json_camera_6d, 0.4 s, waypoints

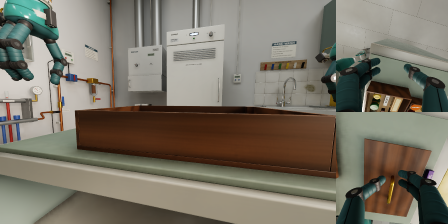R 452 -40 322, -2 100 8, 100 2 -2, 27, tips 0 -22 145, 12 22 147, -12 21 147. L -282 -81 283, 0 100 9, 5 -9 99, 51, tips 0 35 146, 12 -33 147, -12 -33 147. Base. Camera 941, 0 -100 -9
{"right": {"position": [0.452, -0.040, 0.322], "rotation": [0.026, -0.081, 0.996, 0.999, 0.020, -0.025], "gripper": 0.027, "thumb": [0.000, -0.022, 0.145], "index": [0.012, 0.022, 0.147], "middle": [-0.012, 0.021, 0.147]}, "left": {"position": [-0.282, -0.081, 0.283], "rotation": [-0.999, 0.000, 0.046, 0.046, -0.089, 0.995], "gripper": 0.051, "thumb": [0.000, 0.035, 0.146], "index": [0.012, -0.033, 0.147], "middle": [-0.012, -0.033, 0.147]}, "base": [0.000, 0.000, 0.000]}

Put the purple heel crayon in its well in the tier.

{"right": {"position": [0.527, -0.040, 0.304], "rotation": [0.140, -0.081, 0.987, 0.990, 0.015, -0.139], "gripper": 0.026, "thumb": [0.000, -0.022, 0.146], "index": [0.012, 0.020, 0.146], "middle": [-0.012, 0.022, 0.146]}, "left": {"position": [-0.281, -0.081, 0.283], "rotation": [-0.998, -0.006, 0.061, 0.061, -0.094, 0.994], "gripper": 0.052, "thumb": [0.000, 0.035, 0.146], "index": [0.012, -0.034, 0.147], "middle": [-0.012, -0.034, 0.147]}, "base": [0.000, 0.000, 0.000]}
